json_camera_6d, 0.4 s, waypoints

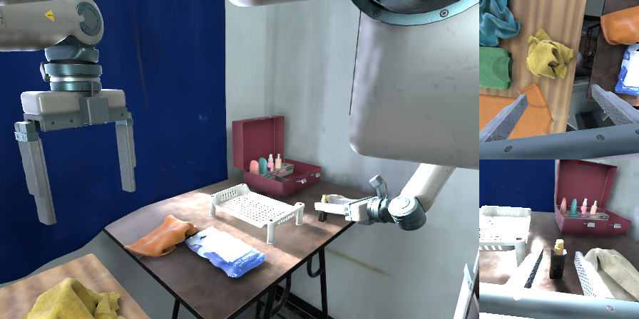R 287 148 951, -54 5 84, 83 -11 54, 63. L -234 61 459, 0 96 27, 49 -23 84, 128. Base. Camera 461, 1 -96 -27
{"right": {"position": [0.287, 0.148, 0.951], "rotation": [-0.119, -0.993, -0.021, 0.831, -0.111, 0.545], "gripper": 0.063}, "left": {"position": [-0.234, 0.061, 0.459], "rotation": [-0.870, -0.135, 0.474, 0.493, -0.232, 0.839], "gripper": 0.128}, "base": [0.000, 0.000, 0.000]}

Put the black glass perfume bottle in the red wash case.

{"right": {"position": [0.283, 0.140, 0.949], "rotation": [-0.218, -0.900, 0.377, 0.933, -0.079, 0.351], "gripper": 0.058}, "left": {"position": [-0.234, 0.061, 0.459], "rotation": [-0.870, -0.137, 0.473, 0.493, -0.231, 0.839], "gripper": 0.128}, "base": [0.000, 0.000, 0.000]}
